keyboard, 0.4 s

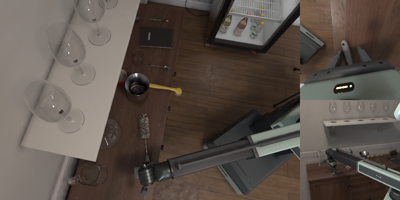R -3 1205 75, -1 99 17, -100 0 -10, 55. Camera 1222, 1 93 36, 100 -1 0

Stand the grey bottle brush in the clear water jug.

> d10 w4 j1 x40
